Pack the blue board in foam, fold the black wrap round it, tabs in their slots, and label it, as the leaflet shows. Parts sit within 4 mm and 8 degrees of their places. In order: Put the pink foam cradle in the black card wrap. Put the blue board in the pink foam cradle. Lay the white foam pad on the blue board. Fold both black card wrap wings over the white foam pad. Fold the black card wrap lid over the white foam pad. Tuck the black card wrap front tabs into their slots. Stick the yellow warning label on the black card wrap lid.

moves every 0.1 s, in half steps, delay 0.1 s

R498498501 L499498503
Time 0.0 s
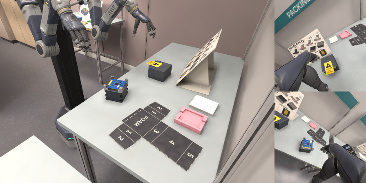C536 R435563434500600500576500435096t515488623i521606624m504606625r487607622l472604602e378578461 L509566490505599488408509537096t515512623i521394624m504394625r487393622l472396602e436575527

R493498487
R486500465
R477500440 L498500501
R470498420
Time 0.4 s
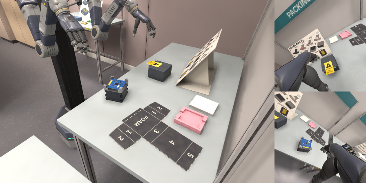C536 R432563427499600500576500435096t515488623i521606624m504606625r487607622l472604602e377578459 L509566490505599488408509537096t515512623i521394624m504394625r487393622l472396602e436575527

R466498410
R467498406
R469500411
R470498420
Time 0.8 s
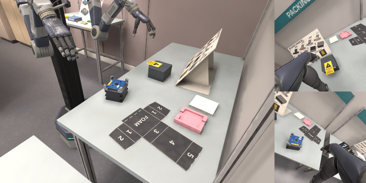C536 R426563409499600500576501435096t515488623i521606624m504606625r487607622l472604602e375576453 L509566490505599488408509537096t515512623i521394624m504394625r487393622l472396602e436575527

R476498438
R484498461
R491498482
R496498495
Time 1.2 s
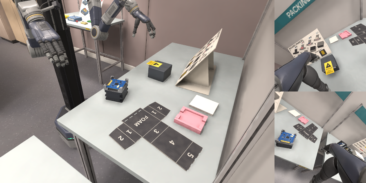C536 R421563396499600500576501435096t515488623i521606624m504606625r487607622l472604602e374573448 L509566490505599489408509537096t515512623i521394624m504394625r487393622l472396602e436575527

hold
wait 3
R499498504
hold
R499498504
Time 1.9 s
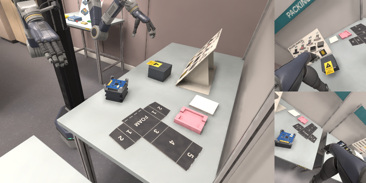C536 R421563396500600500576500435096t515488623i521606624m504606625r487607622l472604602e373573448 L509566490505599489408509537096t515512623i521394624m504394625r487393622l472396602e436575527

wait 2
R499498503
B503499499
B509497498
B518495495
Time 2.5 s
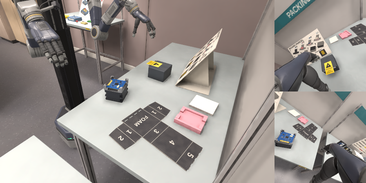C536 R421563396500600500576500434096t515488623i521606624m504606625r487607622l472604602e374573446 L509566489505599488408509537096t515512623i521394624m504394625r487393622l472396602e437575525

B528493493
B536490491
B542488489
B547486488
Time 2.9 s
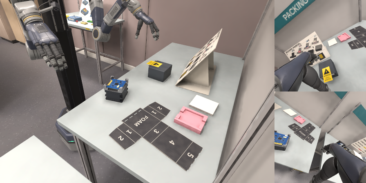C536 R426563383499600500574500433096t515488623i521606624m504606625r487607622l472604602e380573433 L516566475504599488409509539096t515512623i521394624m504394625r487393622l472396602e445575511

B551485487
B552485486
B552485486
B552485487
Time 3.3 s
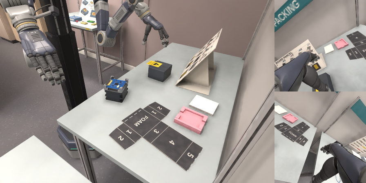C536 R432563361499600500571500430096t515488623i521606624m504606625r487607622l472604602e388573413 L526566449504599488410509543096t515512623i521394624m504394625r487393622l472396602e457575488

B549486488
B544487488
B537489490
B530492492
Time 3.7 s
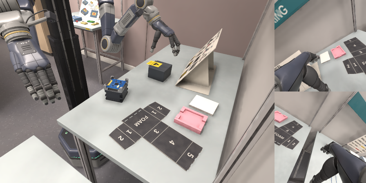C536 R437564341499600500568501427096t515488623i521606624m504606625r487607622l472604602e395573395 L534567424503599488412509547096t515512623i521394624m504394625r487393622l472396602e466575468

B522494494
B514496497
hold
hold
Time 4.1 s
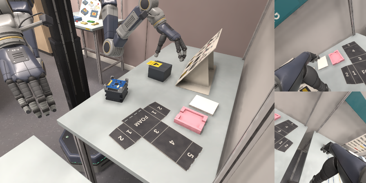C536 R439564332500600500567501426096t515488623i521606624m504606625r487607622l472604602e397573389 L537566415503599488413509548096t515512623i521394624m504394625r487393622l472396602e469575461

hold
hold
hold
hold
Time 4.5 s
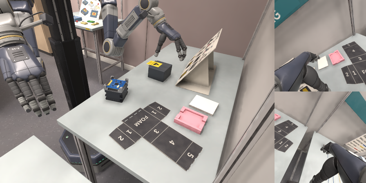C536 R438563333500600500567500426096t515488623i521606624m504606625r487607622l472604602e397573390 L537566416503599488413509548096t515512623i521394624m504394625r487393622l472396602e468575461

R500506500e500506500 L501506502e500506500
R498518505e500520500 L498518505e500520500
R498534505e500536500 L497534503e500536500
R499546503e499544503 L499546503e499544503
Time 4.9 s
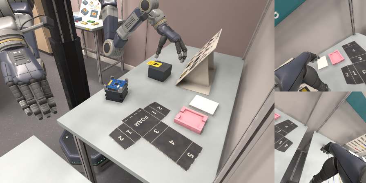C536 R439566333500600500567500426096t515488623i521606624m504606625r487607622l472604602e397575390 L537568415503599488413509548096t515512623i521394624m504394625r487393622l472396602e468577461

R501550502e498546505 L501550502e498546505
R499544503e499542503 L500546500e499542503
R499534503e503538497 L499536503e501538497
R499520503e505528490 L499520503e505530490
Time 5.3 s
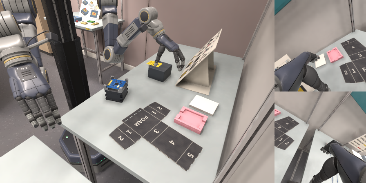C536 R438577333499600500567501426096t515488623i521606624m504606625r487607622l472604602e397587390 L537580415503599488413509548096t515512623i521394624m504394625r487393622l472396602e468589462

hold
hold
hold
hold
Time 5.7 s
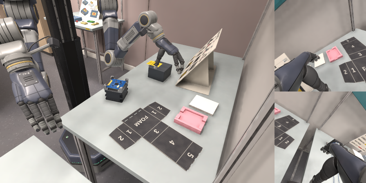C536 R438579333500600500567500426096t515488623i521606624m504606625r487607622l472604602e397589389 L537582415504599488413509548096t515512623i521394624m504394625r487393622l472396602e469591461

hold
Lt500501500i500499500
L499500503t500506498i500493497m500496498r500499499
Lt500514493i500484491m500489494r500492496l500496497
Lt502520487i500479485m500481487r500484490l499489492
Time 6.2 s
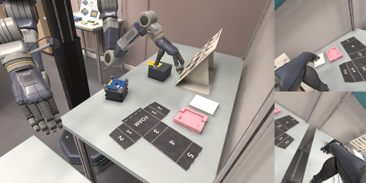C536 R438579333499600500567500426096t515488623i521606624m504606625r487607622l472604602e397589389 L537582415503599488413509548096t515514623i521393624m504393625r487393621l472396602e469591461

Lt502518486i500483487m500481486r500482488l499485488
Lt497510490i500490490m500488490r500489491l498485486
Lt498504496i500495495m500494495r500493494
Lt499501498r500494495
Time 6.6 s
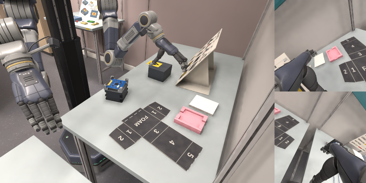C536 R438579333500600500567500426096t515488623i521606624m504606625r487607622l472604602e397589389 L537582415503599488413509548096t515536607i521372609m504371610r487374609l471381590e468591461

Li500499499l499497496
L505504496498500501500t501498501i500502501m500501500r500501501
L520510484493502505500t500494504i500505503m500502501
L536520470487504507500t500499501i500502501m500501500
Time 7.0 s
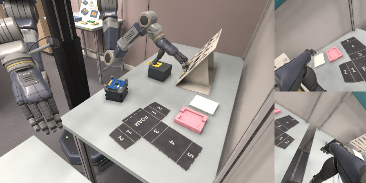C536 R438579333500600500567500426096t515488623i521606624m504606625r487607622l472604602e397589389 L538583414503599487413509548096t515535607i521372608m504371609r487371606l471380589e469590461

L551528457482506510500t500495504i500503502m500502501
L558532448481508511500t500490507i500506504m500504502
L563534444479508512500t500501500i500499500m500501502
L563536444477508512500
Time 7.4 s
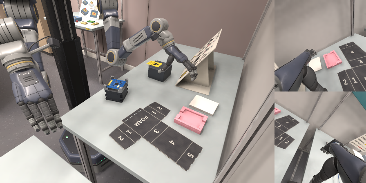C536 R439579333500600500567500426096t515488623i521606624m504606625r487607622l472604602e397589389 L547588405495597477414508551096t515529612i521376611m504373610r487372607l471380589e473588458

L563536444477506512500
L562534446478506510500
L557530450480506509500
L547526458482504509500
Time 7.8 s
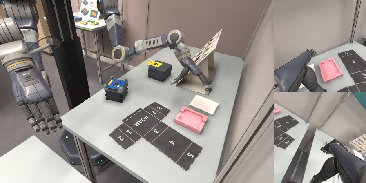C536 R439579333500600500567500426096t515488623i521606624m504606625r487607622l472604602e397589390 L562597390482591461417507555096t515533609i521373610m504373611r487372607l471379589e485580454

L532518470487502505500
L519510483492500501500
L507502495496500499500
hold
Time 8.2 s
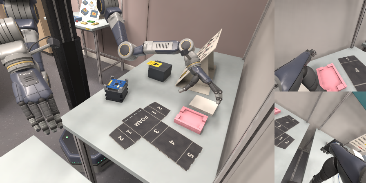C536 R439579333499600500567500426096t515488623i521606624m504606625r487607622l472604602e397589390 L568601384478586455418509557096t515533609i521373610m504373611r487372607l471379589e490576454

L499498503
hold
L497508499
L494526496
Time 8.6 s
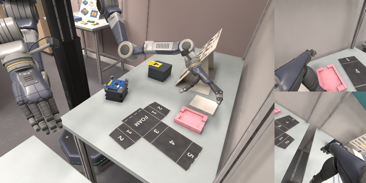C536 R438579333499600500567500426096t515488623i521606624m504606625r487607622l472604602e397589390 L568600384478586454418509556096t515533609i521373610m504373611r487372607l471379589e489577454

L490544491
L492554488
L491558486
L492554488
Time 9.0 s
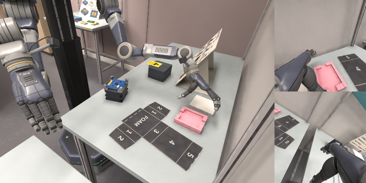C536 R438579333500600500567500426096t515488623i521606624m504606625r487607622l472604602e397589389 L567611381478586455418509557096t515533609i521373610m504373611r487372607l471379589e488579455

L490544491500500500500
L493536492
L493528492
L494522494
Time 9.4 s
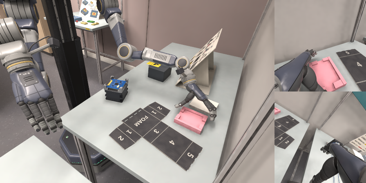C536 R439579333500600500567500426096t515488623i521606624m504606625r487607622l472604602e397589389 L565620379478586455418509557096t515533609i521373610m504373611r487372607l471379589e488579456

L495514498
L498506501
hold
hold
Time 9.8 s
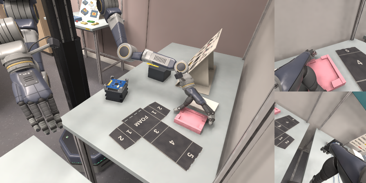C536 R439579333500600500567500426096t515488623i521606624m504606625r487607622l472604602e397589389 L565623378478586455418509557096t515534609i521373610m504373611r487372607l471379589e488580456

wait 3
L497496503
hold
hold
L499498503
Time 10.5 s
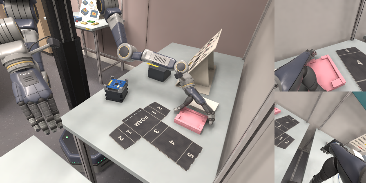C536 R439579333499600500567500426096t515488623i521606624m504606625r487607622l472604602e397589389 L564623378478586455418509557096t515534609i521373610m504373611r487372607l471379589e488580456

hold
Lt500498502i500504503m500504503r500504503l501504504
Lt500491507i500512509m500512509r500512509l501512510
Lt500488508i500512509m500512509r500512509l501512510
Lt500490506i500512508m500512508r500512508l500511508
Lt500499502i500512507m500512507r500512506l500503502
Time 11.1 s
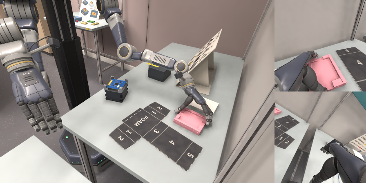C536 R438579333500600500567500426096t515488623i521606624m504606625r487607622l472604602e397589389 L565623378478586455418509556096t516524616i521386619m504385621r487384617l472395602e488580456

Lt499505497i500502501m500500499r500501501l500498498
Lt499501499i500499499m500498498r500501500
Lt500498500i500499499m500500499r500501500l500498499
L499496503t500493503i500503502m500504502r500502501l499500500
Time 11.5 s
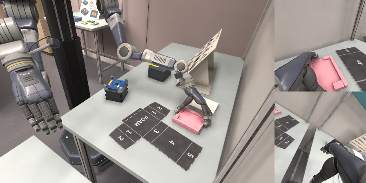C536 R439579333499600500567500426096t515488623i521606624m504606625r487607622l472604602e397589390 L565623378478586455418509557096t515526615i521389621m504387621r488387618l473396602e488580456

L499478503i500504502r500501500l499501501e499492490
L497458503t500495502i500504502m500503502l499500500
L484448502500492500500t500496502i500504502m500504502r500501500l500499499
L468454501500480500500t499497501m500505502l500501500
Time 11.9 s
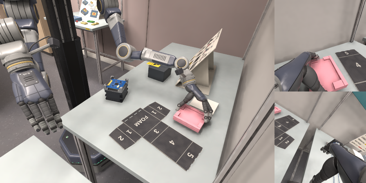C536 R439579333499600500567501426096t515488623i521606624m504606625r487607622l472604602e397589389 L564617378479586454417509556096t516521618i521393623m504390623r488387618l472396603e487579455

L455472499500472500500t499497501i500503501l500501501
L449490499500466500500t498496502m501506502l500501501
L445502500500464500500
L447504500500464500500t498497501
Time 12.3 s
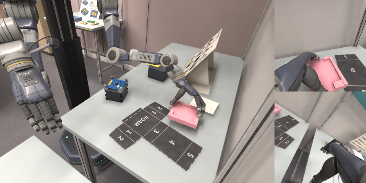C536 R438579333499600500567500426096t515488623i521606624m504606625r487607622l472604602e397589389 L555612377490586451407509536096t516520619i521397625m504390624r488387618l472398604e474585455

L449504499501464502500
L448504497501464502500
L448504497500462500500
L449504499500462500500
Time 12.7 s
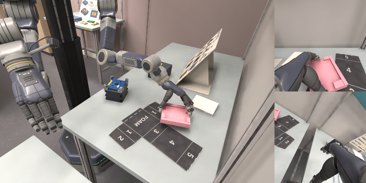C536 R438579333499600500567500426096t515488623i521606624m504606625r487607622l472604602e397589389 L542613377505586449401509505096t515520619i521397625m504390625r488387618l472399604e457589458

L449504499500464500500
L448504497502464499500
L448504497503464501500m500505501r499502501
L450504496501462502500
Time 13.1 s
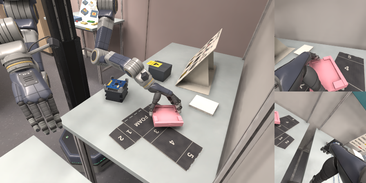C536 R438579333500600500567500426096t515488623i521606624m504606625r487607622l472604602e397589389 L532614376519586453403509478096t515520619i521397625m504390625r488388618l472399604e449588457

L450504496500462500500
L448504497500464500500
L448504497501464502500
L447502495501464502500e486464465
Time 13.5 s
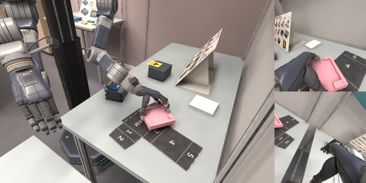C536 R438579333500600500567500426096t515488623i521606624m504606625r487607622l472604602e397589389 L521615375531586460413509452096t515520619i521397625m504390625r487388618l472399604e445584453

L448502497500464500500e489460462
L448504497500464500500
L457502498500470500500
L468500501500478500500
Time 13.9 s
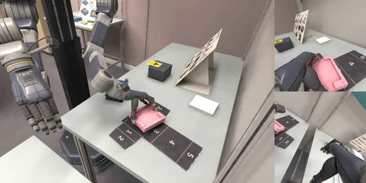C536 R438579333500600500567500426096t515488623i521606624m504606625r487607622l472604602e397589389 L511616375540586468427509433096t515520619i521397625m504390625r487388618l472400604e444578447

L484500502500488500500
hold
hold
hold
hold
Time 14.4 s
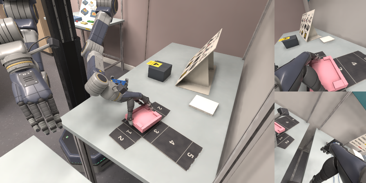C536 R438579333500600500567500426096t515488623i521606624m504606625r487607622l472604602e397589390 L508616374542586472432509427096t515520619i521397625m504390625r487388618l472400604e444574444

hold
L499500504
hold
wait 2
L496512506499494496500
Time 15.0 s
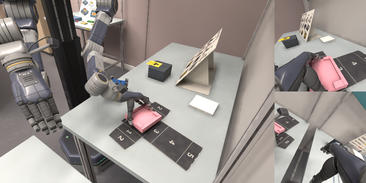C536 R438579333500600500567500426096t515488623i521606624m504606625r487607622l472604602e397589389 L508616375542586472432509427096t515520619i521397625m504390625r487388618l472400604e444574444

L493524509499488492500t499498501r501502501l499500500
L496524508499490492500
L499518504
L499510504m500504500r500502501l501498499
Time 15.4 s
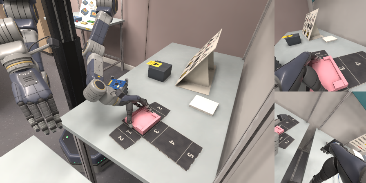C536 R438579333500600500567500426096t515488623i521606624m504606625r487607622l472604602e397589389 L508621375548584474437512423096t515521619i521397625m504390625r488388619l471401605e446573443

Lt497498500m500503500l501499499
Lt499499500m500501500r500501500l500499500
Lt500501500i500499500m500499500r500499500
L501500502t499502499i500498499m500498499r500498499l499499500
Lt505504498i500497499m500497498r500497498l500498499
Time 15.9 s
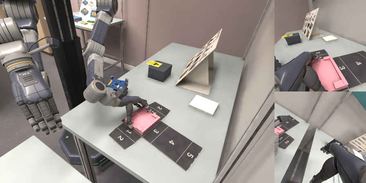C536 R438579333500600500567500426096t515488623i521606624m504606625r487607622l472604602e397589390 L508622376548584474437512423096t516522618i521396625m504389624r488387618l471400604e446573443

Lt500504497i500496498m500496497r500497497l500497498
Lt498509494i500487492m500490492r500488491l501488492
Lt497511490i500477485m500487490r500485489l499480483
Lt499508493i500483488m500488491r500491494
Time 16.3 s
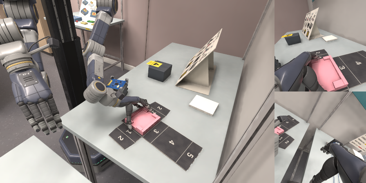C536 R438579333500600500567500426096t515488623i521606624m504606625r487607622l472604602e397589389 L508622375548584474437512423096t515530613i521387619m504381618r488378612l472392600e446573443

Lt500501498r499497497
Lm500498498l499495494
Ll499496496
L499496504
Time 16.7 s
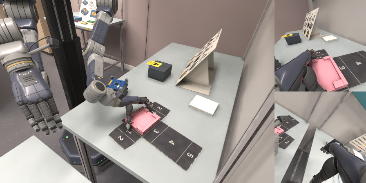C536 R438579333500600500567500426096t515488623i521606624m504606625r487607622l472604602e397589389 L508622375548584474437512423096t515534609i521373610m504372611r487372607l471381590e446573443

L494480506l499497497
L486464509
L483452512
L482448515
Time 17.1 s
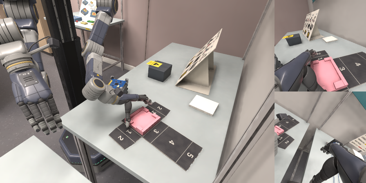C536 R438579333500600500567500426096t515488623i521606624m504606625r487607622l472604602e397589389 L506617376548584474437512423096t515533609i521373610m504373611r487372607l470377586e443574444

L483442512
L485440512e477492500
L487438511
L488440508
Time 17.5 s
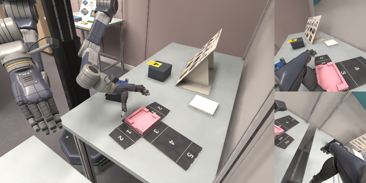C536 R438579333500600500567500426096t515488623i521606624m504606625r487607622l472604602e397589389 L502604379548584474437512423096t515533609i521373610m504373611r487372607l470377586e437574446

L492454507
L496472506
hold
L499496503
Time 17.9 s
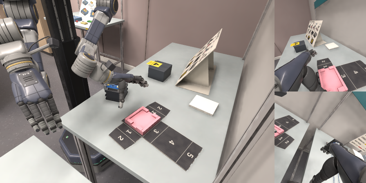C536 R438579333500600500567500426096t515488623i521606624m504606625r487607622l472604602e397589389 L500596379548584474437512423096t515533609i521373610m504373611r487372607l470377586e436573445

hold
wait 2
Ri499500500m500493500r500498500
Ri497500500m500467494r500480501l501492504
Ri495500500m501445473r501448487l503463506
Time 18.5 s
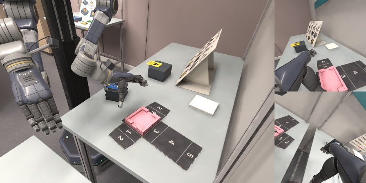C536 R438579333500600500567500426096t515488623i520606624m504601625r487605622l472604602e397589389 L500596379548584474437512423096t515533609i521373610m504373611r487372607l470377586e436573445

Ri495500500m502450457r502439457l507439486
Rm502474461r502460447l506448460
Rr502487462l504475456
Rm500498493r501499485l500497475
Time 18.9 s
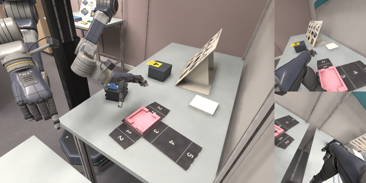C536 R438579333500600500567500426072t515488623i515605624m506544581r490540575l479539578e397589389 L500596379548584474437512423096t515533609i521373610m504373611r487372607l470377586e436573445

Rm500499495r500500495l501500492
Rr500500498l501500498
Rl501500498
Rl500500498
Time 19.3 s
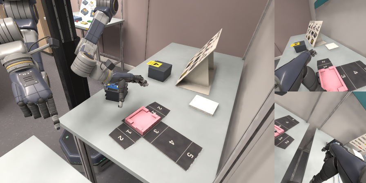C536 R438579333500600500567500426072t515488623i515605624m506543575r490540566l479539563e397589389 L500596379548584474437512423096t515533609i521373610m504373611r487372607l470377586e436573445

Rl500500498
Rl500500498
hold
R501500504t500502501i500494502 L501498504t500499501i500502502m500503502r500501502l501503503
R515506512501504497500t500510501i500484500 L519498510t500495504i500505504m500505504r500504504l502505505
R533514522504508492500t500512501i500484498 L540500518i500505504m500505504r500505504
R557522535506514487500t500513501i500489494 L566502525501500502500t500496503i500504503r500505503
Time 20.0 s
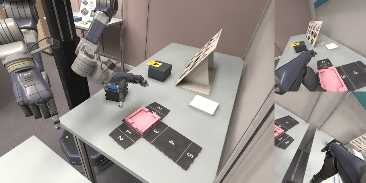C536 R441580334501600501566500425060t515492624i515593625m506543574r490540566l479539560e398590392 L503596380548584474437512423096t515531611i521377613m504376614r487375610l472383592e438574445

R573530544507518483500 L583504532501498502500
R580536548508520480500 L594504537t501500500i500501500e532510499
R583536549508520480500t500501497 L594504539t500499500i500502501m500502501
R581536550508520480500 L594504537499498503500i500499500m500500501
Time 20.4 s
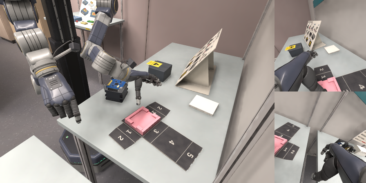C536 R455586342513599505557497418046t515504625i515586620m506543574r490540566l479539560e400594399 L519597386547585475438512423096t515528614i521379614m504378615r487378611l472385594e443576446

R581536550508522480500t500503494 L595502536t499500500i500500501m500501500
R583538549508522480500t500504500i500496500l500500499 L595502536t500498502i500502501m500501500
R583538549510520480500t500498501i500500499 L596504538500498500500t500498502
R583538549510520480500t500501497i500501500 L596502538t500502499i500499499m500499500e547490490
